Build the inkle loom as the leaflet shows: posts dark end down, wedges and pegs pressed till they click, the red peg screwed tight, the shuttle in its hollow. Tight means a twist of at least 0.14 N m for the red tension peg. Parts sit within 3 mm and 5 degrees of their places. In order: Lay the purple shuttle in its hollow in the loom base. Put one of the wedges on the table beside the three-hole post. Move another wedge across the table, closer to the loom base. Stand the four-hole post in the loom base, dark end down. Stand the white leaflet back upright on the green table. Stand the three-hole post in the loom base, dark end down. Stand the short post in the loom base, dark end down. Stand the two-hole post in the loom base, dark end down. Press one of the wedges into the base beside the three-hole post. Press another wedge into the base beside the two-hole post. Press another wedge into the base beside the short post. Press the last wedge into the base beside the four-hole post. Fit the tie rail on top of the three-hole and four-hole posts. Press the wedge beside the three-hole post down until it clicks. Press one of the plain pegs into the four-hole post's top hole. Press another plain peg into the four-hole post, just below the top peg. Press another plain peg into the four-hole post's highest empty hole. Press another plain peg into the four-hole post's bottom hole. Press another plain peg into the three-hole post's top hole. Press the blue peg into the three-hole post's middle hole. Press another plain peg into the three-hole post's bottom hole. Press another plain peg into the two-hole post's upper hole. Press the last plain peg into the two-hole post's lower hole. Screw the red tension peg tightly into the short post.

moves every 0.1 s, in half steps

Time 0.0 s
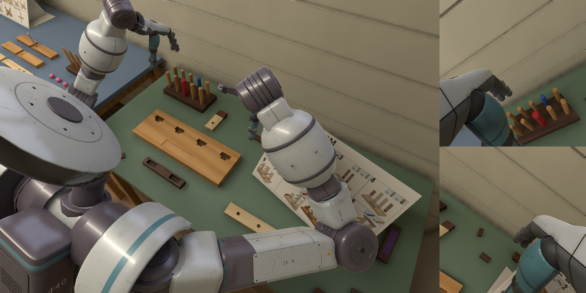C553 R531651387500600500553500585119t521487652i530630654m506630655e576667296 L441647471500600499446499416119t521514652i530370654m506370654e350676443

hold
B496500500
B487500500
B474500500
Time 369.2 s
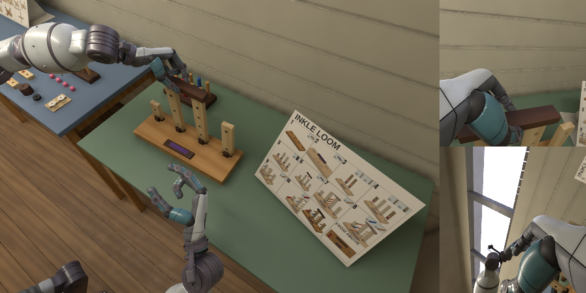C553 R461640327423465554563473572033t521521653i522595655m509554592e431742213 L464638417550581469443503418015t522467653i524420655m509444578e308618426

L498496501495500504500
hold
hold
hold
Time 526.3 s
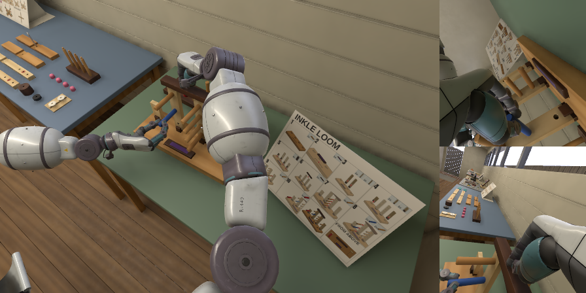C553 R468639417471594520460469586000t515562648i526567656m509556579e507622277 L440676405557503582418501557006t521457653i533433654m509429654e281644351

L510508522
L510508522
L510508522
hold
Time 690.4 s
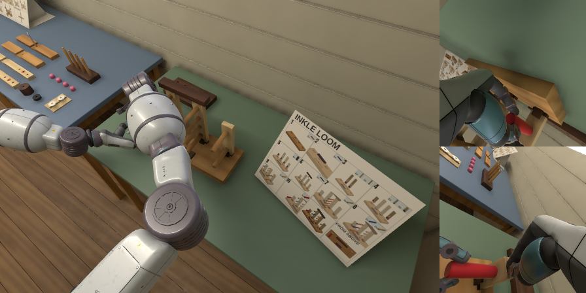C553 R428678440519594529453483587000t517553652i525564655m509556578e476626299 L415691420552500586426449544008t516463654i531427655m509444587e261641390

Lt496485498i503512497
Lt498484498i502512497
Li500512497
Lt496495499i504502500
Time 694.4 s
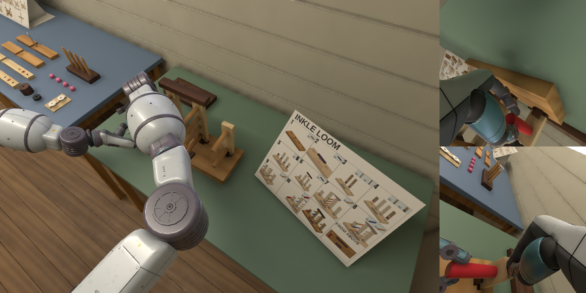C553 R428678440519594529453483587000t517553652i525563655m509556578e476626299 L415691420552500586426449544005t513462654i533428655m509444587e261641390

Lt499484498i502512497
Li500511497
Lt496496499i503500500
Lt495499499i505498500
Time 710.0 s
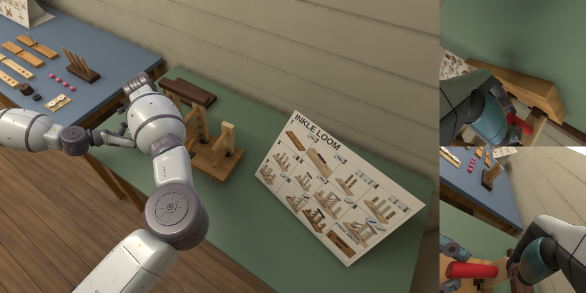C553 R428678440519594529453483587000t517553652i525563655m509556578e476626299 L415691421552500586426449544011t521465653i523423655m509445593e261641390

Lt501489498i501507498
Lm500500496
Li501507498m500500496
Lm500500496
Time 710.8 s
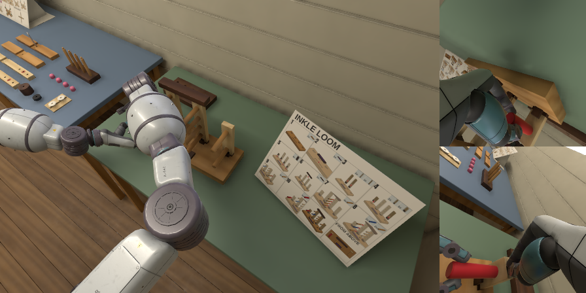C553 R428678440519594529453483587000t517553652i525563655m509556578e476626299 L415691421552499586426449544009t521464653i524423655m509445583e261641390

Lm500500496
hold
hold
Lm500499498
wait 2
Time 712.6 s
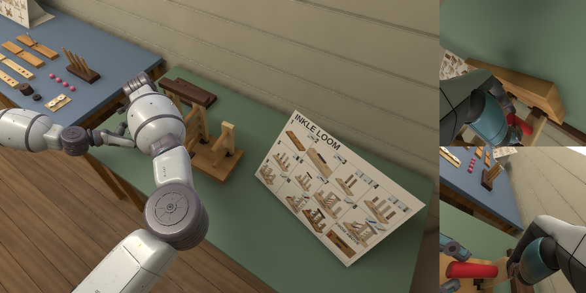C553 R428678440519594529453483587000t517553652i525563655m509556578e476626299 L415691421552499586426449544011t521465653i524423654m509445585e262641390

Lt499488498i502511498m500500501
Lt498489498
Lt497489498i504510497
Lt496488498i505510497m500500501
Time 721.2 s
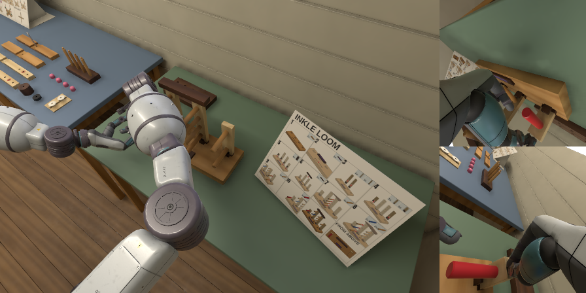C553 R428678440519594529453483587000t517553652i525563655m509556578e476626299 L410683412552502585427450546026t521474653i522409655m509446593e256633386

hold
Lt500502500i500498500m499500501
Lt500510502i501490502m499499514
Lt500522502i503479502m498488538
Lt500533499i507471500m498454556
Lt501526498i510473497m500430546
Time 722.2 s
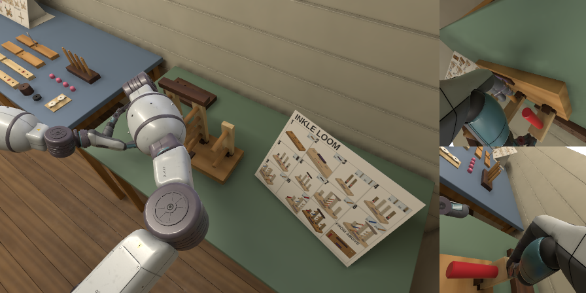C553 R428678440519594529453483587000t517553652i525563655m509556578e476626299 L410683412552502585427450546119t521514652i533370654m509372654e256633386

hold
hold
L503522507499502498500t500497501i500503501m500505500
L504538509499504496500t500493502i500506501m500508501
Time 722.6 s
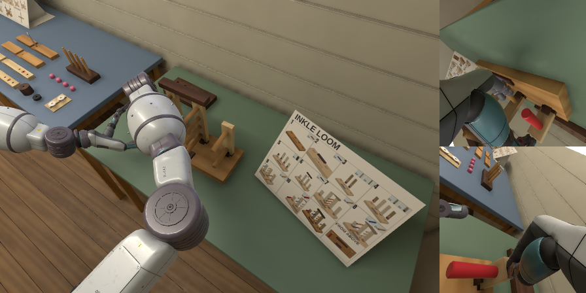C553 R428678440519594529453483587000t517553652i525563655m509556578e476626299 L410684413553502585427450546119t522514652i534371654m509370654e256633386

L502544510498502501500t500490501i500509500m500511500
L500536511497498503500t500489501i500510500m500511500
L502524510498496505500t500489500i500510500m500511500
L501514508497498503500t500490500i500510500m500511500
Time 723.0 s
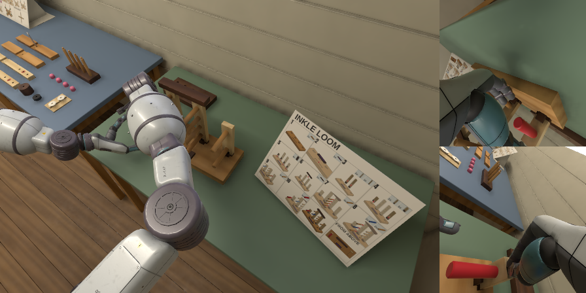C553 R428678440519594529453483587000t517553652i525563655m509556578e476626299 L410691414552503585427450546093t522499654i533385655m509386654e257635387

L502506506t500490500i500511500m500511500
Lt500490500i500511500m500511500
Lt500490500i500511500m500511500
Lt500491500i500511500m500511500
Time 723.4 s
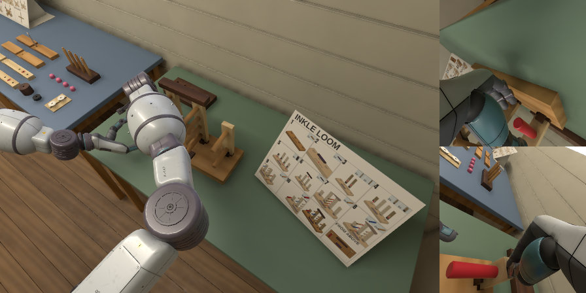C553 R428678440519594529453483587000t517553652i525563655m509556578e476626299 L410691413552504585427450547068t522487654i533399655m509399654e257635387

Lt500491500i500511500m500512500
Lt500491500i500511500m500512500
Lt500491500i500505500m500505500
Lt500491500i500505500m500504500
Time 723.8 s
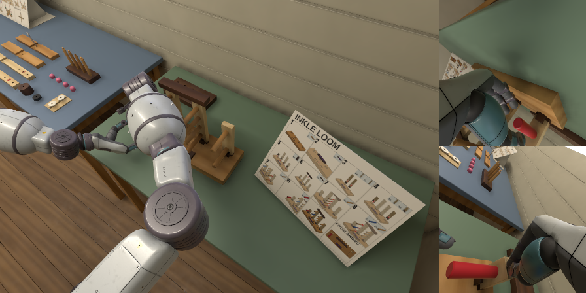C553 R428678440519594529453483587000t517553652i525563655m509556578e476626299 L410691413552504585427450547046t522477654i533410655m509411654e257635387

Lt500499500
Lt500492498i500508499m500508498
Lt500499500i500502500m500502500
Lt500497500i500502500m500501500
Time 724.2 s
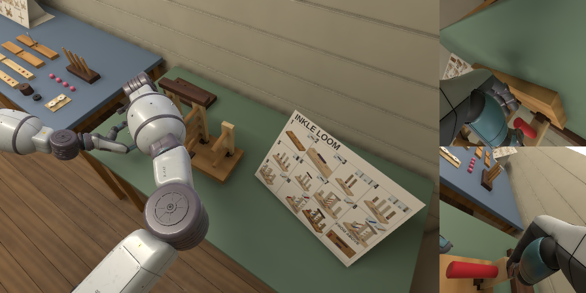C553 R428678440519594529453483587000t517553652i525563655m509556578e476626299 L410691413552504585427450547036t522471653i533415654m509416654e257635387

L504506509t500490498i500504499m500503499
L507506514t500499500i500499500m500498500
L511506519
L513506523m500497501
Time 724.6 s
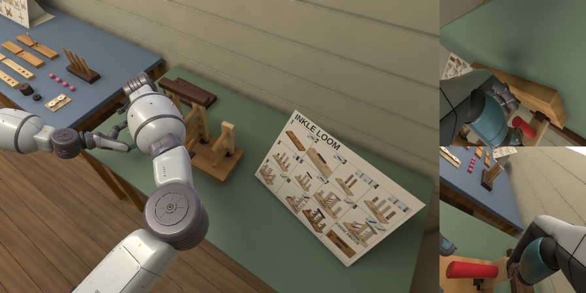C553 R428678440519594529453483587000t517553652i525563655m509556578e476626299 L411690415553504585427450547035t522469653i533414654m509414654e258636387

L514506527
L515506529
L515506524
L512508521
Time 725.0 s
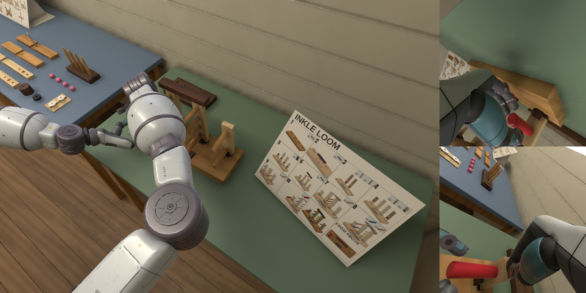C553 R428678440519594529453483587000t517553652i525563655m509556578e476626299 L414691419552504585427450547037t521471653i533414655m509414654e260638389

L509508518
L507506514
hold
hold
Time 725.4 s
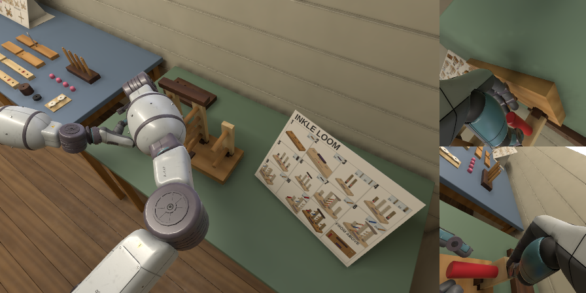C553 R428678440519594529453483587000t517553652i525563655m509556578e476626299 L415691421552504585427450547037t521471653i533414655m509414654e261640389

L500506506500500500500
hold
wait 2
Lt500496500i500503500m500503500
Lt500494500i500505500m500504500
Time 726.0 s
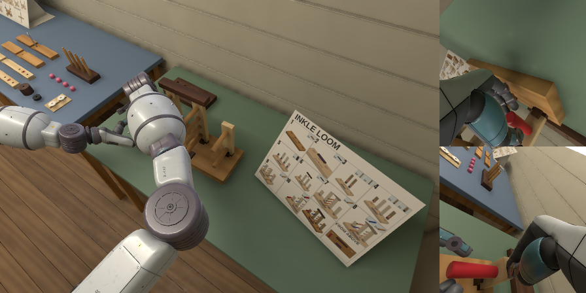C553 R428678440519594529453483587000t517553652i525563655m509556578e476626299 L414691421553503585427450547034t522469653i533415655m509415654e260640389

Lm500505500
Lt500495500i500505500m500505500
Lt500496500i500505500m500505500
Lt500496500i500505500m500505500
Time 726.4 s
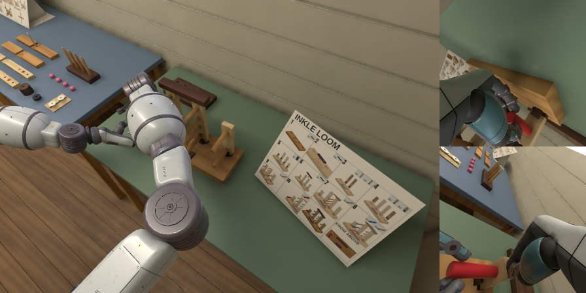C553 R428678440519594529453483587000t517553652i525563655m509556578e476626299 L414691421553503585427450547021t522463653i533421655m509421654e260640389

Lt500496500i500505500m500505500
Lt500499500i500505500m500505500
Lt500497499i500501499m500501499
Lt501488497i499505498m499504498
Lt502479493i499508497m499508496
Lt502477493i498510497m499510496
Lt502478493i498511497m500511496
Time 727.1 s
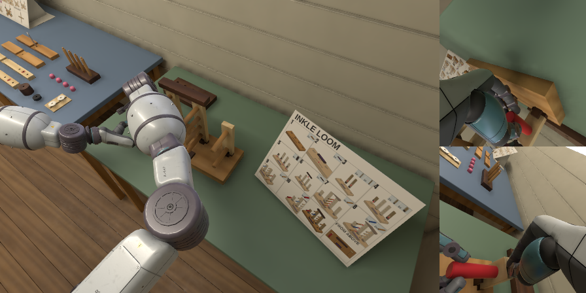C553 R428678440519594529453483587000t517553652i525563655m509556578e476626299 L414691421552503585427450547015t522460653i534425654m509424654e260640389

hold
L504506505503500507500
L504506505508500516500m499511495
L504506505512502521500
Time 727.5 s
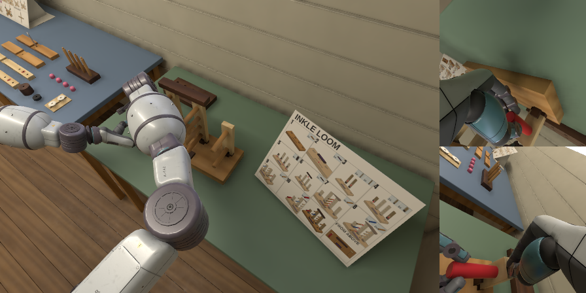C553 R428678440519594529453483587000t517553652i525563655m509556578e476626299 L414691421552504585430445546014t522460653i533425654m509425654e261640389

L502506506512502521500
L502506506512500521500
L504506505512500521500
L504506505513500523500
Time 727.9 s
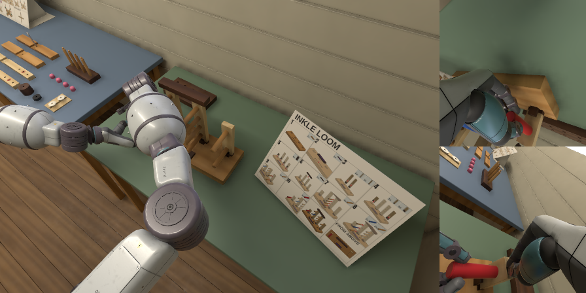C553 R428678440519594529453483587000t517553652i525563655m509556578e476626299 L415691421553503585441430540014t525459653i533425655m508426654e263642391

L502506506513500523500t498478492m500509496e517508511
L502506506511500517500
L502506506507500512500
L502508506504500509500t496479493
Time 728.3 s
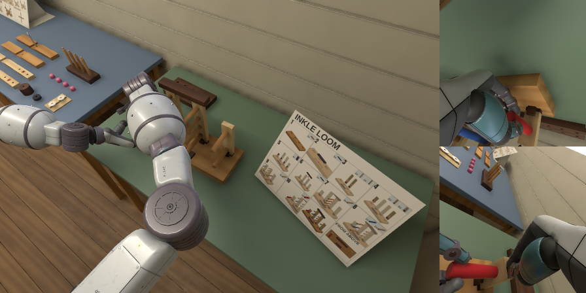C553 R428678440519594529453483586000t517553652i525563655m509556578e476626299 L415691421553503585449422535014t525459653i533424655m508426654e265644392

L502506506503500507500
L502506506505500507500
L502508506505500509500
L502508506504498509500t495479493i499512496
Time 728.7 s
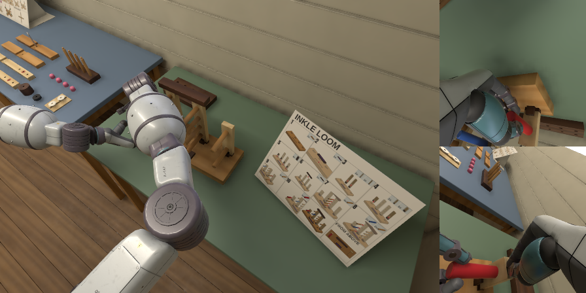C553 R428678440519594529453482586000t517553652i525563655m509556578e476626299 L415691421553503585453418533014t525459653i533425655m508426654e266645393

L502506506504498509500
L502506506503500507500
L502506506505500507500t494479492i498511496m500508496
L502508506505500509500
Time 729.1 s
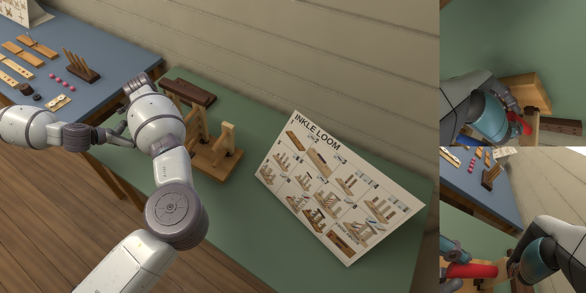C553 R428678440519594529453482586000t517553652i525563655m509556578e476626299 L415690421553503585456416530013t525459653i534425655m508426654e268646393

L502508506504500509500
L502506506504500509500
L502506506504500509500t493480492
L502506506505500509500
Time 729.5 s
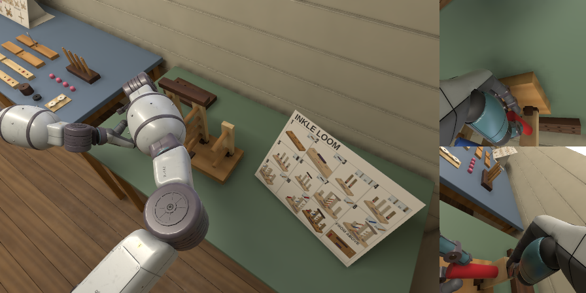C553 R428678440519594529453482586000t517553652i525563655m509556578e476626299 L415690421553504585461412528013t525459653i534425655m508426654e269647394

L502506506505500509500
L502506506505498509500t492480493
L502506506504498509500
L502506506504500509500
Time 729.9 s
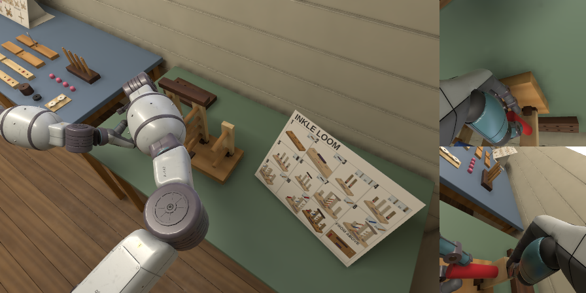C553 R428678440519594529453482586000t517553652i525563655m509556578e476626299 L415690421553504585465410525013t525459653i534425654m508426654e271648395

L502506506505500509500
L502506506505500509500
L502506506497500499500
Lt491480493m501508497
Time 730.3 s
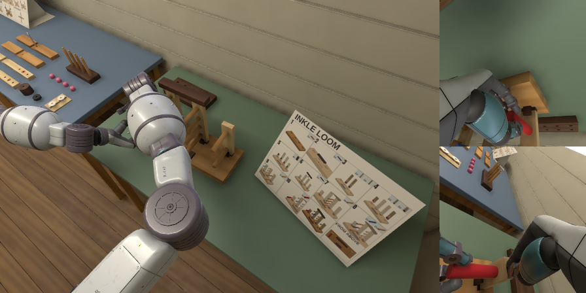C553 R428678440519594529453482586000t517553652i525563655m509556578e476626299 L415690421553504585466409525013t525459653i534425654m508425654e271648395

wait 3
Lt494487496i498507498m500505498
Lt498497499i500502499m500501499
Lt500501500i500499500m500499500
hold
Lt499501500i500499500m500499500
Li500499500m500499500
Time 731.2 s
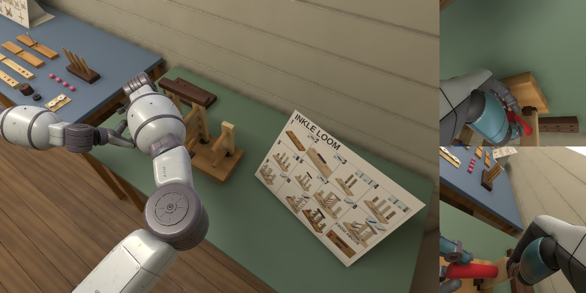C553 R428678440519594529453482586000t517553652i525563655m509556578e476626299 L415690421553504585466409525018t525462653i535423655m508423654e271648395

Lt499503500i500496500m500496500
Lt498508500i500492500m500491500
Lt497512500i499490500m501488500
Lt497508500m501492500
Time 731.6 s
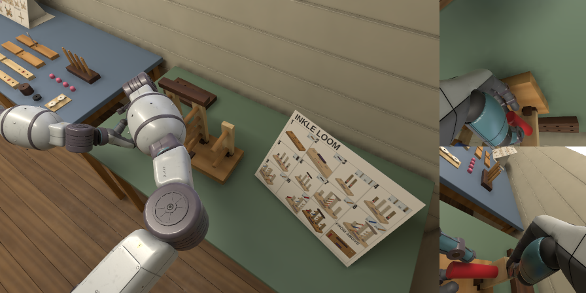C553 R428678440519594529453482586000t517553652i525563655m509556578e476626299 L415690421553504585466409525036t523470653i534415655m509413654e271648395

hold
Lt499500500
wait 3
R505532507
R505524507
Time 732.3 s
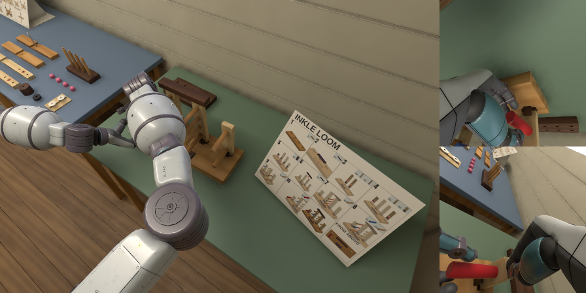C553 R428678440519594529453483587000t517553652i525563655m509556578e476626299 L415691421553504585466409525039t522472653i534412655m509412654e271648395

R504518505
R503514503
R503512501
R501510502
R501508502
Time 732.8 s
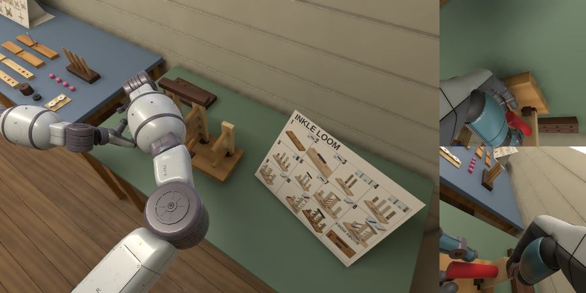C553 R428678440519594528453483587000t517552652i525563655m509556578e476625299 L415691421553504585466409525039t522472653i534412655m509412654e271648395

hold
R503506501
hold
hold
R501502502
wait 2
R503500501t507522491i504476489
R502496499t507525490i505473488
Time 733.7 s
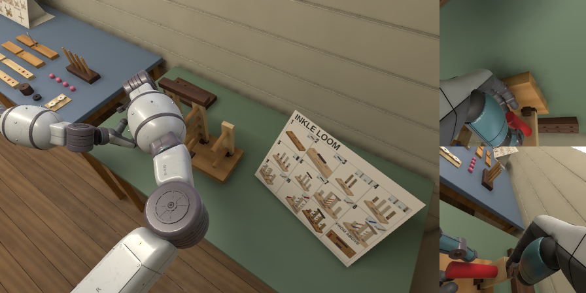C553 R429677440519594528453484587000t517552652i526563655m509556578e475625299 L415691421553504585466409525039t522472653i534412655m509412654e271648395

R500494500t507523491i504476489
R500490500t507524490i504475488
R500488500t504502501i499500500m500499504
R500490500t507524491i504477490m500499505
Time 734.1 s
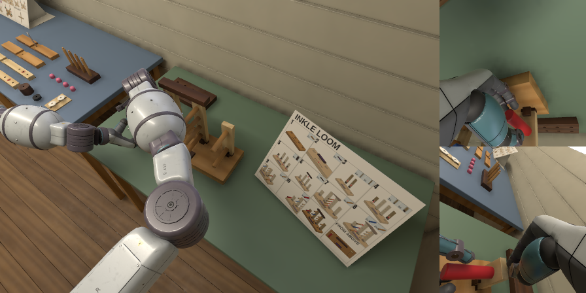C553 R429675440519594528453484587000t517551653i525564655m509556580e476624299 L415691421553504585466409525039t522472653i534412655m509412654e271648395

Rt507528489i505473488m500499502
Rt504502499i500497499m500500501
Rt505500501i500502501m500499504
Rm500499507
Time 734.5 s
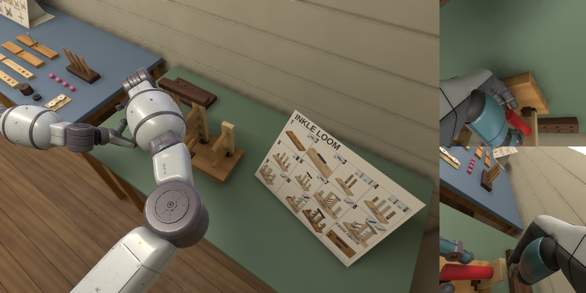C553 R429675440519594528453484587000t517550653i525563655m509555583e475624299 L415691421553504585466409525039t522472653i534412655m509412654e271648395

Rt505503500i500501500m500499508
Rt505517494i502485494m500500503
Rt505518493i503482493m500501498
Rt506522491i504478491m500500496
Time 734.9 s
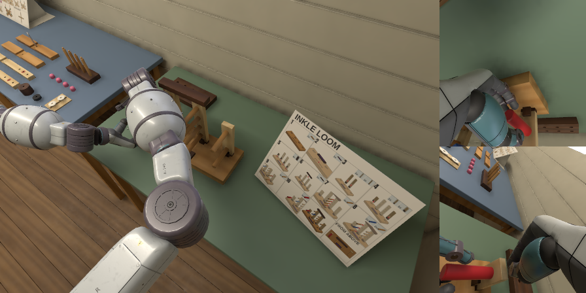C553 R429675440519594528453484587000t518552653i525565655m509554589e475624299 L415691421553504585466409525039t522472653i534412655m509412654e271648395

Rt506523491i504477490m500500496
Rt506524490i504475489m500500496
R500498500t507523491i504477490 L499500498t500502500i500498500m500498500e498508501
R500484500t505511495i501488495m500500501 L490500485t500503500i500497500m500497500
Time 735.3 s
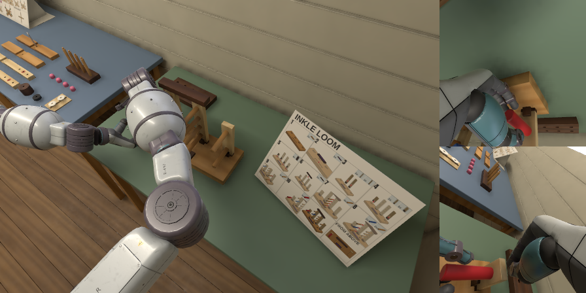C553 R429675440519594528453484587000t517553652i525564655m509555583e475624299 L415691421553504585467409525041t522473653i534412655m509411654e271648395

R496468495t504488501i498510500m500500506 L481498471501502502500
R478448482t505479501i497525500m500500509 L471488462502506506500
R460448466t505482501i497525500e506460487 L463484465505512513500
R452458463t501481500i497519500m500500503e506462487 L465476485505516519500
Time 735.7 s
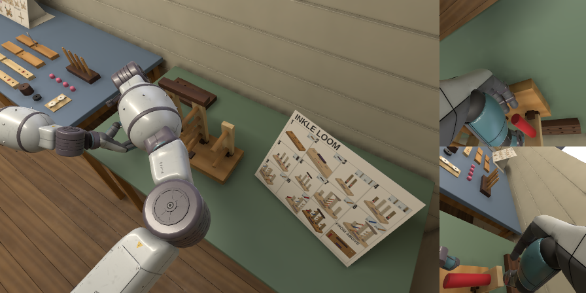C553 R424666436519594528453484587015t522535653i523586655m509554592e476620297 L409689414557506582473407525045t522475653i534409655m509409654e266645393

R457468465i499508500m500500502e507466485 L469474509505520524500
R466482472m500500501 L467478538505520524500
R476484481t500497500 L458480559505518519500
R488494490 L446492572502510512500
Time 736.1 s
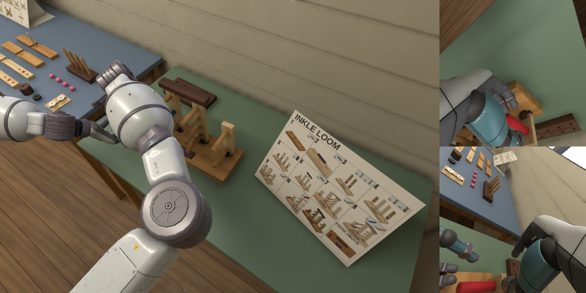C553 R417662431519594528453484587026t521526653i522591655m509554593e477615295 L402685422566512574490403524045t522475653i534409655m509409654e258635387

R495496498 L440496578
R500500500 L440500580499496496500
L445500574496492491500e461464463
L458498552496486484500
